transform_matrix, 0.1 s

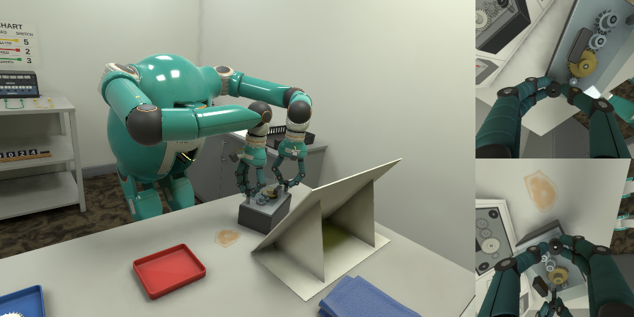R 486 -65 122, -1 -1 -100, -98 22 0, 16, tips 0 -18 145, 12 15 146, -12 15 146. L 530 83 122, -1 0 -100, -86 -51 1, 15, tips 0 16 144, 12 -14 145, -12 -18 146. Base. Camera 937 -712 519, -58 74 -35, 76 64 9
right matrix: -0.220 -0.976 -0.006 0.486 -0.976 0.220 -0.011 -0.065 0.012 0.004 -1.000 0.122; gripper: 0.016; thumb: 0.000 -0.018 0.145; index: 0.012 0.015 0.146; middle: -0.012 0.015 0.146
left matrix: 0.507 -0.862 -0.012 0.530 -0.862 -0.507 -0.005 0.083 -0.002 0.013 -1.000 0.122; gripper: 0.015; thumb: 0.000 0.016 0.144; index: 0.012 -0.014 0.145; middle: -0.012 -0.018 0.146
base: 0.000 0.000 0.000

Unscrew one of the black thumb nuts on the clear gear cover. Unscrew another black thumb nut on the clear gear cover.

right matrix: 0.298 -0.955 0.000 0.485 -0.955 -0.298 -0.012 -0.062 0.012 0.004 -1.000 0.123; gripper: 0.001; thumb: 0.000 -0.004 0.139; index: 0.012 0.006 0.143; middle: -0.012 0.007 0.143
left matrix: 0.870 -0.493 -0.015 0.529 -0.493 -0.870 -0.005 0.083 -0.010 0.012 -1.000 0.123; gripper: 0.000; thumb: 0.000 0.004 0.140; index: 0.012 -0.006 0.143; middle: -0.012 -0.005 0.142
